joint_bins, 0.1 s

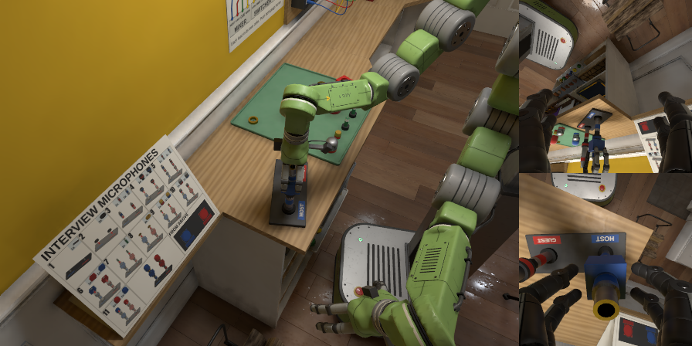R joints -43 34 6 64 132 132 80, 473 169 169, 0 0 -100, -9 100 0, 65, tips 19 -41 146, 18 40 147, -18 41 147, -18 -41 147. L joints 69 -7 57 51 135 162 -101, 304 503 181, 26 -43 -87, 85 52 0, 126, tips 18 74 147, 18 -74 147, -18 -74 147, -18 74 147. Torso joints 839. Base. Camera 435 830 946, 12 -64 -76, -98 -20 0

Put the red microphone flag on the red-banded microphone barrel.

128 127 134 130 120 140 120 132 128 128 128 128 128 128 128 128 128 128 128 128 128 128 128 128 128 128 128 255 128 128 128 128 128 128 128 128 128 128 128 128 128 128 128 128
